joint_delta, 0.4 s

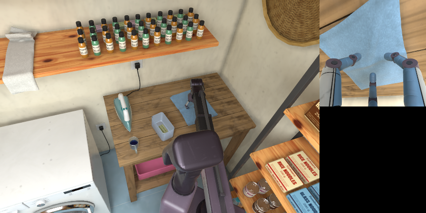R joints -28 150 147 -5 -83 -59, 739 338 63, 15 -2 -99, 6 100 -1, 62, tips 0 -39 147, 34 19 147, -33 20 147. Torso joints 667. Camera -288 156 1250, 59 25 -77, 44 -90 4

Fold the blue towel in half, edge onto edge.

R519573573512436273499t500500500i500500500m501500500
